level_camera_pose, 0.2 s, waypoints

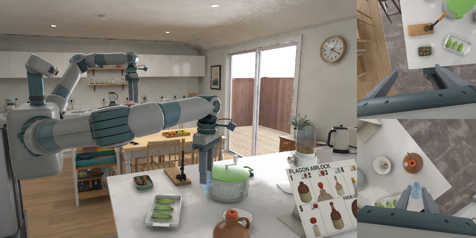R 95 354 823, -1 100 0, -50 0 -86, 37. L -290 142 1571, 0 100 0, 39 0 -92, 128. Base. Camera 680, 0 17 99, 100 1 0
R524588456499600500450500414037 L427535643500600500539500408128 B500500500

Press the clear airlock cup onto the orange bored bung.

R535591454500600500449500414029 L428536643500600500539500408128
